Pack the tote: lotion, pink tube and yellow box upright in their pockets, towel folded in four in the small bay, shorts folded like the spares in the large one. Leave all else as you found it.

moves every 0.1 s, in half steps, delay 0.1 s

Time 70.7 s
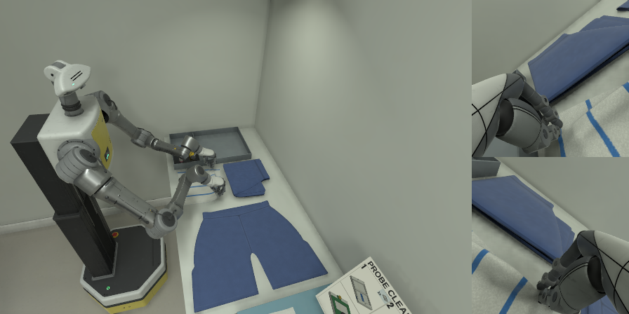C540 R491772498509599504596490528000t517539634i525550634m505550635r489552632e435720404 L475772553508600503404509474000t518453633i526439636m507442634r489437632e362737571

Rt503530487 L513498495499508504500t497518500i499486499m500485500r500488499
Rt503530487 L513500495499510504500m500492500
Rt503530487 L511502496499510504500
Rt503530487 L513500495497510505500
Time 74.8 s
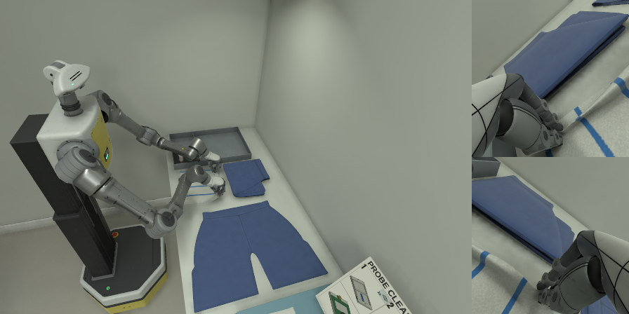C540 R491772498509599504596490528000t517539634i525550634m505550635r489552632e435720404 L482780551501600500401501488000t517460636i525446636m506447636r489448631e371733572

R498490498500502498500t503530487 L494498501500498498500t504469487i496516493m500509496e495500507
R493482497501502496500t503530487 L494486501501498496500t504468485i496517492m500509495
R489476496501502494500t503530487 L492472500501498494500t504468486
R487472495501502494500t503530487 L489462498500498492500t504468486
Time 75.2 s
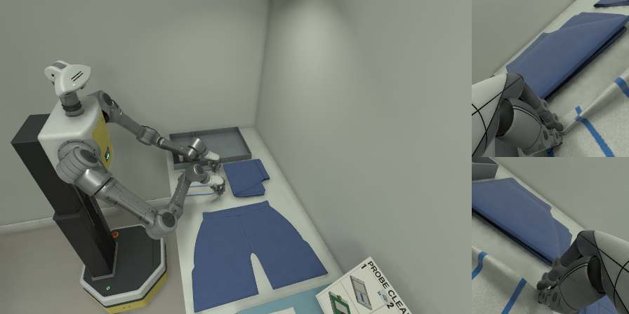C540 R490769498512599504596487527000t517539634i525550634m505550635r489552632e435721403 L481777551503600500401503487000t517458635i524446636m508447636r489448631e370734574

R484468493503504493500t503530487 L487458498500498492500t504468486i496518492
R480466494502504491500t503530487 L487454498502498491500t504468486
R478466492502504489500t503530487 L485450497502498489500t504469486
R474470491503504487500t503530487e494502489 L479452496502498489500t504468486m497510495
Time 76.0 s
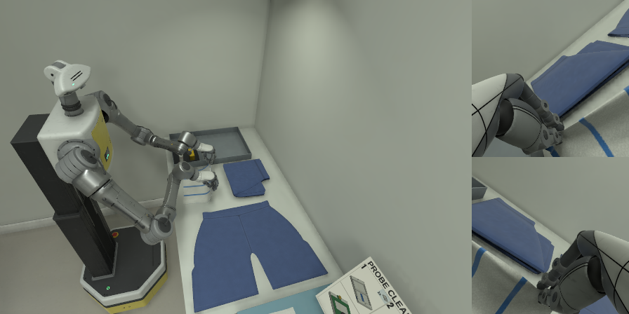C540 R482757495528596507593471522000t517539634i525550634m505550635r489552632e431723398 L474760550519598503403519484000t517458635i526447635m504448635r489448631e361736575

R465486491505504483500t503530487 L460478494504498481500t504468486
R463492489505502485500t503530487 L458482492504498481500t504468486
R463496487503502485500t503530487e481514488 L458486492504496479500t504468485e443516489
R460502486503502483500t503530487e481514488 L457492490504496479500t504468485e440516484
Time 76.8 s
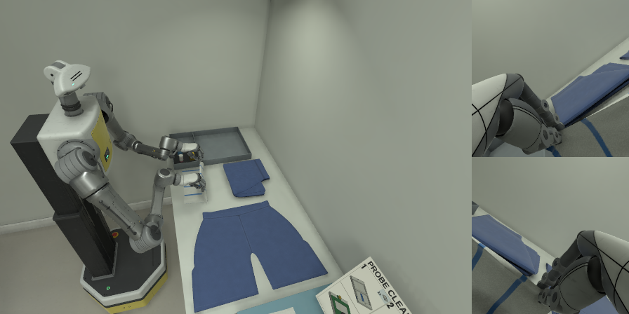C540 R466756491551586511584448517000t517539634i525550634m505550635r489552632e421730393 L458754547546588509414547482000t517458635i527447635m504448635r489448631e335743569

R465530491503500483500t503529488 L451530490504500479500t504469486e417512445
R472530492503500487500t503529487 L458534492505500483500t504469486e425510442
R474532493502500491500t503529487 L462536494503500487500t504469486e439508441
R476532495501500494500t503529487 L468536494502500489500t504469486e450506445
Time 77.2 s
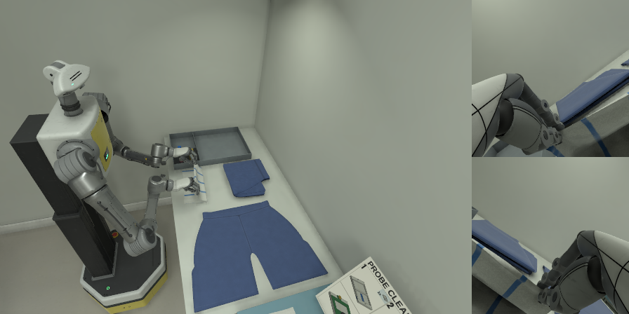C540 R460762490560579513578439515000t517539634i525550634m505550635r489552632e415733392 L449760545558581511421559484000t517458635i527447635m504448635r489449631e317745559

R482530493t503529487 L475536497500500492500t504469486e463504450
R487528495499500496500t503529488 L481532498501500494500t504469486
R489524496t503529488 L485528499t504469486
R491520496502500498500t503529487 L489524498502500498500t504469486
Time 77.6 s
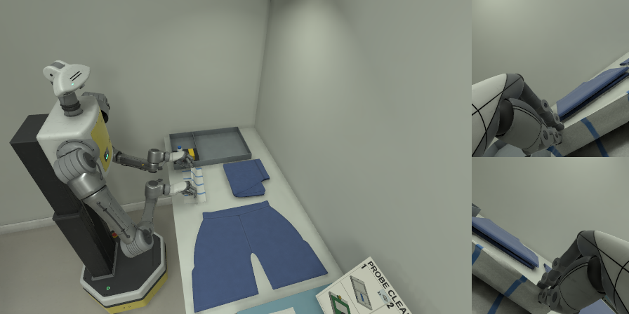C540 R456768489562577513576436515000t517539634i525550634m505550635r489552632e411736391 L444767544562578512424563484000t517458635i527447635m504448635r489449631e309746548

R493514497t503529487 L492520500t504469486
R495510497t503529487 L494514501500500498500t504469486
Rt503529487 Lt504469486
Rt503529488 Lt504469486
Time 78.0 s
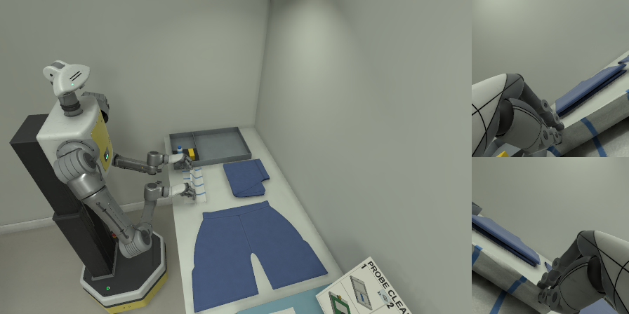C540 R455771488563576514575436515000t517539634i525550634m505550635r489552632e410737391 L443770544563577512425564484000t517458635i527447635m504448635r489449631e306747541

Rt503529488 Lt504469486
Rt503529487 Lt504469486
Rt503529487 Lt504469486
Rt503529487 Lt504469486
Rt503529488 Lt504469486
Rt503529488 Lt504469486
Rt503529487 Lt504469486
Rt503529487 Lt504469486
Rt503529487 Lt504469486
Rt503529487 Lt504469486
Rt503529488 Lt504469486
Rt503529488 Lt504469486
Rt503529487 Lt504469486
Rt503529487 Lt504469486
Rt503529487 Lt504469486
Rt503529488 Lt504469486
Rt503529488 Lt504469486
Rt503529487 Lt504469486
Rt503529487 Lt504469486
Rt503529487 Lt504469486
Rt503529487 Lt504469486
Rt503529488 Lt504469486
Rt503529488 Lt504469486
Rt503529487 Lt504469486
Rt503529487 Lt504469486
Rt503529487 Lt504469486
Rt503529488 Lt504469486
Rt503529488 Lt504469486
Rt503529487 Lt504469486
Rt503529487 Lt504469486
Rt503529487 Lt504469486
Rt503529487 L496502503t504469486
R500506500t503529488 L496508503t504469486
R498510500t503529488 L496516503t504469486
R498512498t503529488 L496518503t504469486e502502491
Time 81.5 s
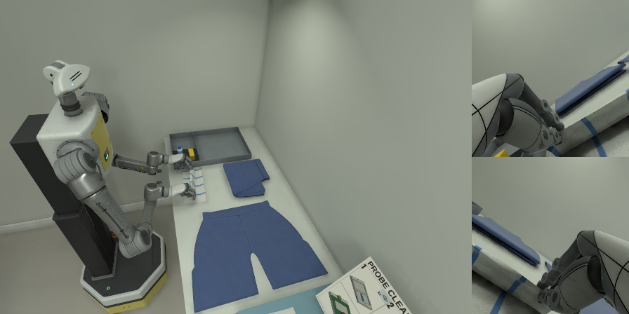C540 R455772489563577514575436515000t517539634i525550634m505551635r489552632e409737392 L443771544563577512425564484000t517458635i527447635m504448635r489449631e306747540

R498512498t503529487 L496518503t504469486e502500502
R498510500t503529487 L497514505t504469486e501500506
R498506500t503529487 L497510505t504469486e501500506
R500504498t503529487 Lt504469486e501500506
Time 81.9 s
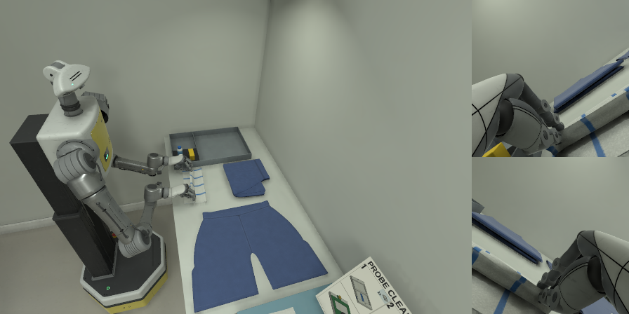C540 R454774489563576514575436515000t517539634i525550634m505550635r489552632e409737392 L442774545563577512425564484000t517458635i527447635m504448635r489449631e306747539

Rt503529488 Lt504469486
Rt503529488 L500500500t504469486
Rt503529487 Lt504469486
Rt503529487 Lt504469486
Rt503529488 Lt504469486
R500498498t502521492i497494497m501499498r500505500 Lt502478491i496509496m501504497r499495501
Rt499503497i500511501m501511499r500511500 L498498500t499499497i499493500m502489500r500487502
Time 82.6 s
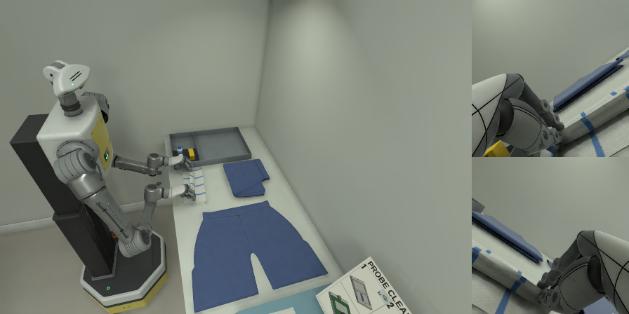C540 R454774489563577514575436515000t517539634i525550634m505550635r489552632e409737392 L442775545563577512425564484000t517458635i527447635m504448635r489449631e306747539

R500496498t498488500i500523501m501523501r500521501 L500496500t497516499i500481500m502474502r500478500
Rt497483501i500522501m500519501r500520500 Lt497520500i499483499m501478501r500483499
R500496498i500517499m500515500 L500496500i499483500r500492498
R500494498t499494500i500507499 L498496500t499506500i499492500m500497499r500494499
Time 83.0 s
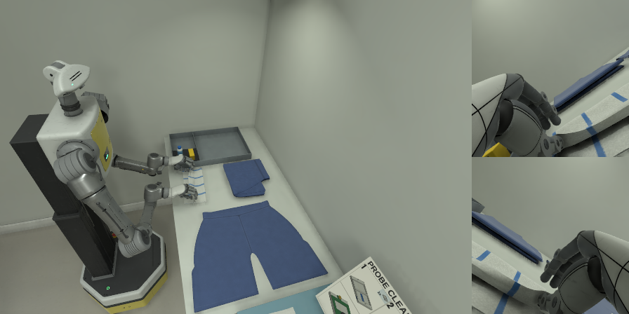C540 R454774489563577514575436515024t515530634i525570636m507571636r489572632e409737392 L442774545563577512425564484025t515469634i526431635m506426637r489428632e306747540

R495492497i500502500m500503500 L493494497r500496500
R489492496 L489492496
R482492493 L483490495
R478490492e497500495 L476488493
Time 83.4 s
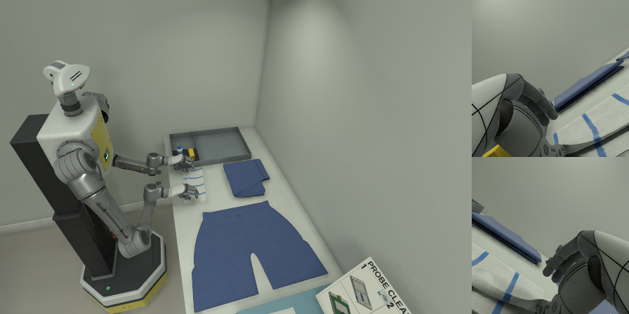C540 R454773489563577514575436515037t514525634i525577636m507577635r489577632e408737392 L441773545563577512425564484036t514476634i525423635m506423636r489423631e305747541

R472484492e494500493 L470484492
R465478491e490502492 L465482491
R461474490 L461476490
R461470490 L459470490
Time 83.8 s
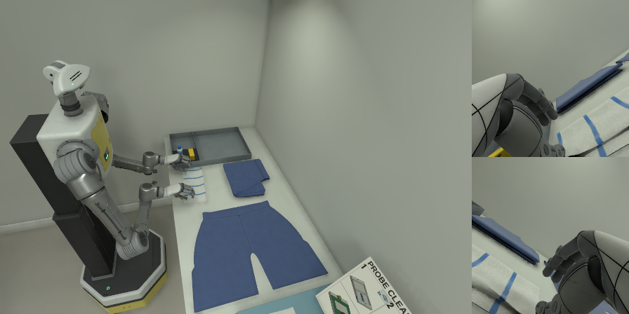C540 R448770487563577514575436515036t514525634i525577636m507577635r489577632e407738390 L436770543563577512425564484036t514476634i525423635m506423636r489423631e299745541

R461466490 L459462490
R463460491 L463458489
R470462492e496502499 L472460492e477486525
R478464494 L480462494
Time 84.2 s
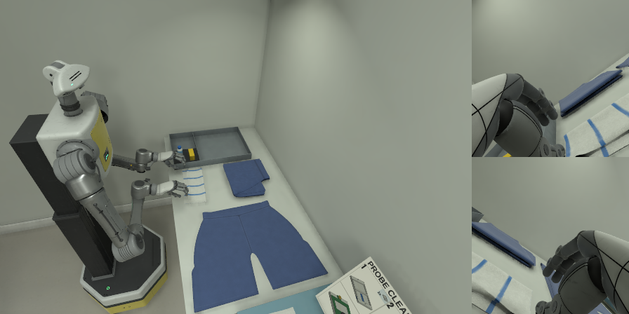C540 R440762485563577514575436515036t514525634i525577636m507577635r489577632e403739388 L427763541563577512425564484036t514476634i525423635m506423636r489423631e291741543

R489472496 L487470497
R493478497 L492478500
R496488499500500498500 L496488499
L498494498
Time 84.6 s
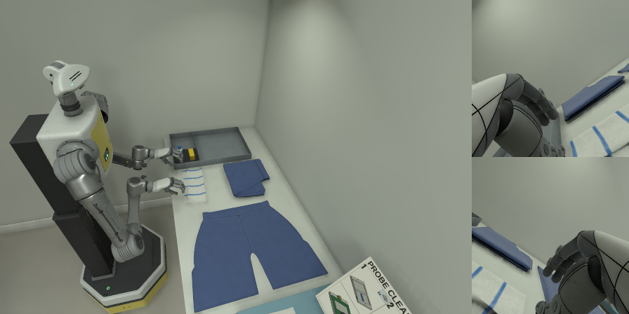C540 R437756484563577514575436515036t514525634i525577636m507577635r489577632e403739388 L424757541563577512425564484036t514476634i525423635m506423636r489423631e289739547

R498498498
hold
Rt500501500i500497499m500499500r500498500 Lt500499500i500501500m500502500r500501500
R504500501499500504500t501505500i500494499m500495500r500494500 L504500499501500504500t501495500i500505500m500506500r500505500
R509502504498500509500 L513502502499500506500
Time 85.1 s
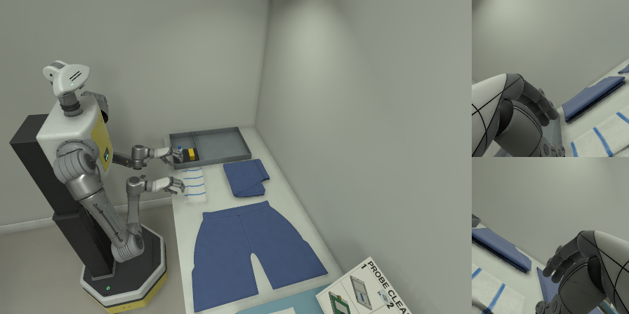C540 R437756484563577514575436515035t514525634i525575635m507576635r489576632e403739388 L424756540563577512425564484035t514475634i525424635m506424636r489424631e289739547

R516504509498500511500i500497500m500496500 L521504504498500511500t501496500i500505500m500506500r500505500
R518504511498500513500t500502500m500499500 L525506501497500515500t500497500i500505500r500505500
R523506512497500517500t501509498i499495499m500497499e517496513 L529506502496500519500t500497500i500504500
R528506515496500521500t500501500i500499500m500499500e522494516 L533506501496500521500t501497501m500501500
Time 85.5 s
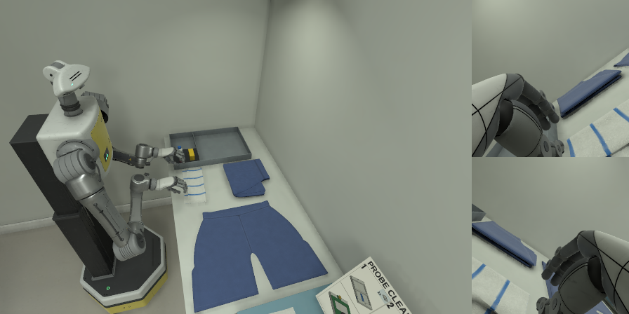C540 R440757486556582512581443516025t515530634i525571635m507571635r489571632e404739389 L429758541556582511419557483023t515470634i525431635m506431636r489431631e296741555

R530508516495500524500t500503500i500499500m500498500e522494518 L535508503497500523500t500497499i500502499m500502499
R531510514495500524500t499496501i500502501m500501501e520494518 L537508503497500523500t500500501i500501500m500501500
R533510514494500522500e522494518 L537510503497500523500t500499500
R533510514494500522500m500501500e522492520 L539510502497500523500
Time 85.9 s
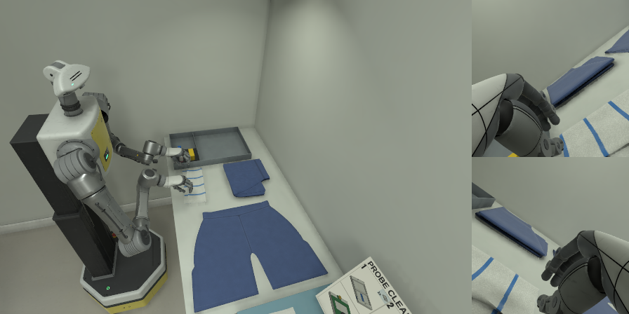C540 R447760489541591509589458518022t516532634i525570635m507570635r489571632e409737393 L437760542541591508411542482019t516468634i525433635m506433635r489432631e311742564

R532510516497500523500e522492520 L541508502495500526500
R532508516497500523500e525490521 L540508504495500526500
R529510512495500524500 L536508505497500523500
R526510509495500524500 L531508502497500523500
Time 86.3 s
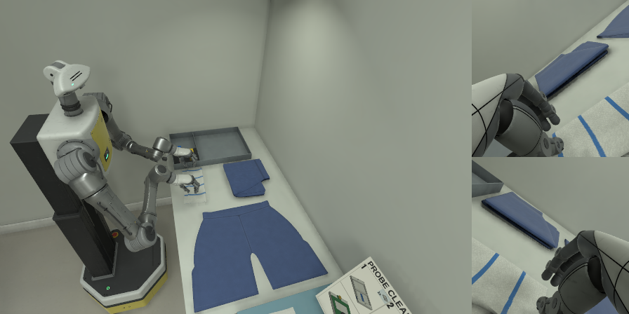C540 R454763492524597505595475519024t515530634i525570636m507571635r489571632e413736397 L445764543524597505405525481018t516467634i525433635m506433636r489432631e328743569

R522522506497500523500 L525520501495498524500
R520536506496500521500 L520536500496500521500
R513544503495500517500 L513544502498500519500
R506544501497500515500e505498505 L506544501497500515500
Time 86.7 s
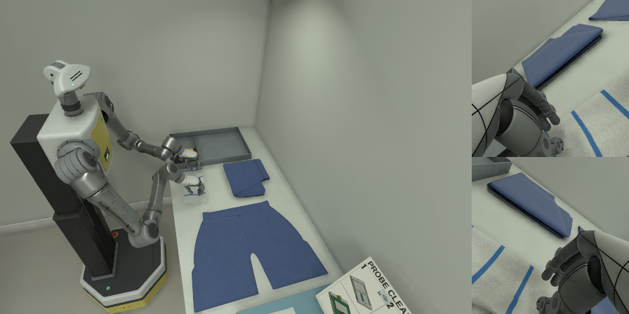C540 R458770494507600502598492520024t515530634i525570636m507571635r489571632e416735401 L449770543508600502402508480018t516467634i525433635m506433636r489432631e341742570

R500540498 L500540500498500509500
R500534498 L498536498
R498528498 L498528498
R498520500 L498520498
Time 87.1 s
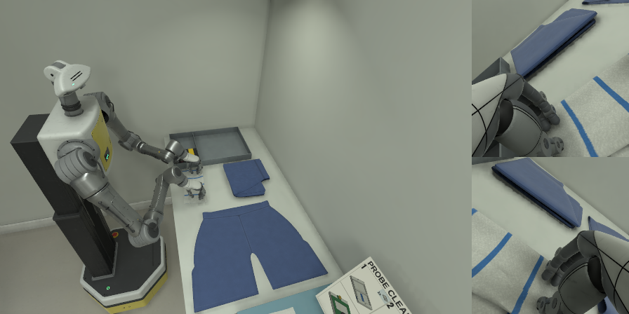C540 R458779494502600500598498520024t515530634i525570636m507571635r489571632e416735401 L450779543502600501402502480018t516467634i525433635m506433636r489432631e343742569

R498510500 L498510498
Le501498504
hold
Rt500499501
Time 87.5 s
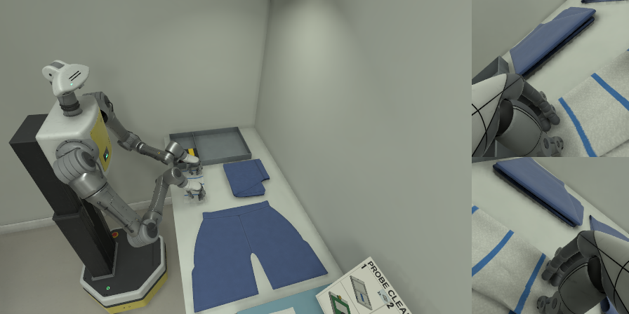C540 R458780494502600501598498520023t515531634i525570636m507571635r489571632e415735402 L449780543502600501402502480017t516466634i525433635m506433636r489432631e342742569

Rt499497501i500502500m500502500r500502500 Lt500503501i500498500m500498500r500499500
R496508501t499493501i500506500m500506500r500506500 L496506499t499507500i500495500m500495500r500495500
R494508499t498488501i500509500m500509500r500509500 L493506497t498511500i500492500m500492500r500492500
R492508500t497483500i500510500m500510500r500510500 L491506498t497517500i500490500m500490500r500490500
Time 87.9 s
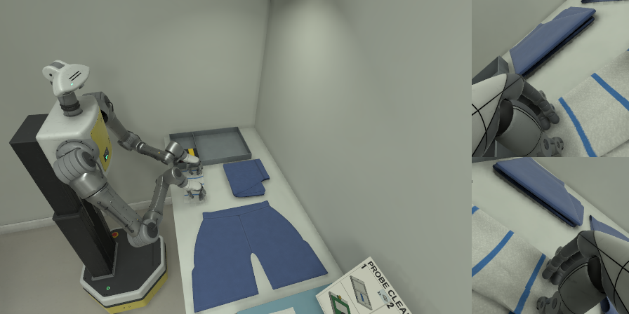C540 R458780494502600501598498520029t515530634i525574636m507575635r489575632e415735402 L449780543502600501402502480021t516466633i525430635m506429635r489429631e342742569

R489508498t496478500i500511500m500510500r500510500 L489506498t496522500i500487500m500487500r500489500
R487508497t496475499i500511500m500510500r500511500 L489506498t496524500i500484500m500485500r500489500
R487508497t496477499m500508500 L489506498t496523499i500487499m500487499r500492500
R489508496t497483499 L489506498t497519500i500492500
